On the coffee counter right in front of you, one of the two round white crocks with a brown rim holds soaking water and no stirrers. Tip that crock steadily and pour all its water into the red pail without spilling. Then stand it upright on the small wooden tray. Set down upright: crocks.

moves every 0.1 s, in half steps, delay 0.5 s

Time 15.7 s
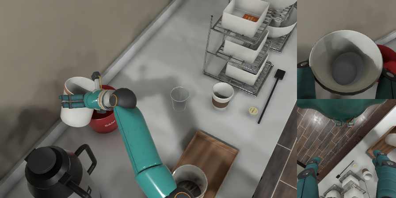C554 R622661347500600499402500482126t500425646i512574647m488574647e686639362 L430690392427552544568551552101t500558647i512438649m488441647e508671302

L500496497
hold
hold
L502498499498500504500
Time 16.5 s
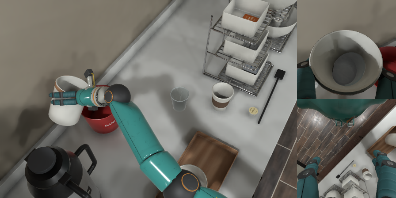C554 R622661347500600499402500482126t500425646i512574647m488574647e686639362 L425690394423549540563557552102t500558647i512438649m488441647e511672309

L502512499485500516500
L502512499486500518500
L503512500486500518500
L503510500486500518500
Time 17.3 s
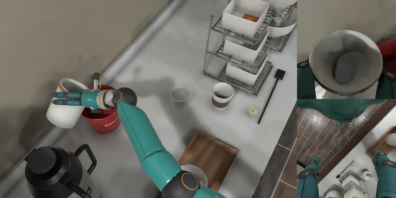C554 R622661347500600499402500482126t500425646i512574647m488574647e686639362 L425694394415541534552574543101t500558646i512438649m488441647e511673309

L504500502491500512500
L504500502491500512500
L504500499491500512500
L504500499491500512500
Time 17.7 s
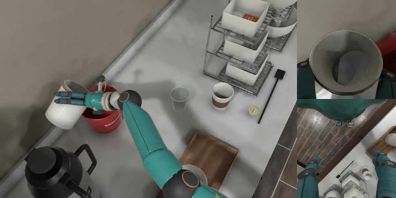C554 R622661347500600499402500482126t500425646i512574647m488574647e686639362 L425696394411534531544582536101t500558646i512438649m488441647e511674309

L504498502491500512500
L505496504490498510500
L504496502490498510500
L506496501491500512500
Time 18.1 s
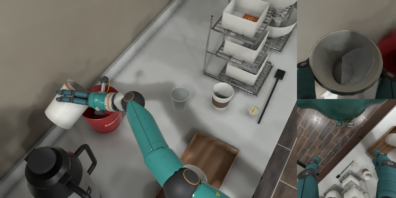C554 R622661347500600499402500482126t500425646i512574647m488574647e686639362 L425697395409529529537588530101t500558646i512438649m488441647e512674311

L506496501491500512500
L504496502491500512500i500504501
L504496502491500512500
L507496502491500512500
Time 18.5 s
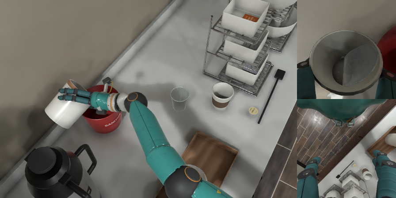C554 R622661347500600499402500482126t500425646i512574647m488574647e686639362 L426697395406524526530592524101t500558646i512438649m488441647e513674312

L507494502491500512500
L505496504491500512500
L505496504491500512500
L505496504490500510500
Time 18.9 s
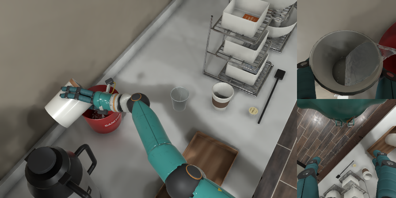C554 R622661347500600499402500482126t500425646i512574647m488574647e686639362 L427697395405517525522596518101t500558646i512438649m488441647e513675314

L507496502490500510500
L507496502491500512500
L505496504491500512500
L504496502491500512500
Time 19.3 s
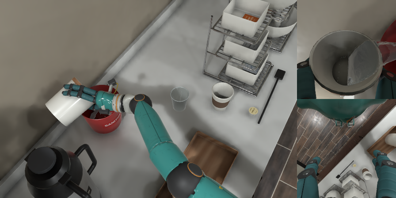C554 R622661347500600499402500482126t500425646i512574647m488574647e686639362 L427697396404512525515598512101t500558646i512438649m488441647e514675315

L504496502491500512500
L507496502491500512500
L507496502490500510500
L506496505490500510500
